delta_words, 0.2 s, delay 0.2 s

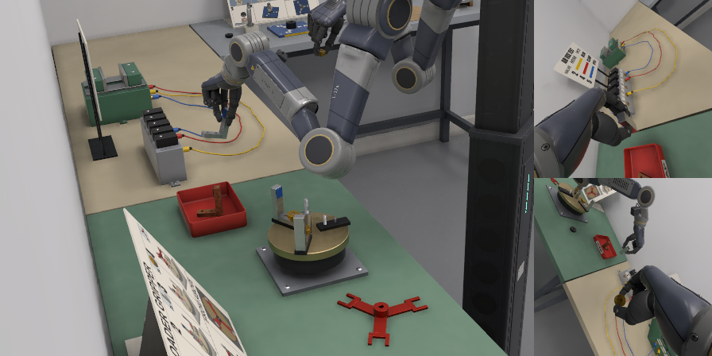R 99 550 1855, -28 96 8, -67 -14 -73, 10, tips 15 29 124, 15 63 126, 7 45 62, -10 43 56, -22 42 51. L -150 629 1625, -16 99 2, 51 10 -85, 13, tips 16 -31 124, 24 -60 125, 7 -59 125, -11 -43 56, -22 -42 51. Base. Camera 1673, -3 44 90, 100 8 0

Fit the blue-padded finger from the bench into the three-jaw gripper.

R right 0 close 10t500510497i502491497m500500500r500499500l501499501 L right 31 up 12 away 24 tipnear 3 cw 16 tipright 5 close 13t502479493i498510496m499509496r500500500l500500500 B500500500
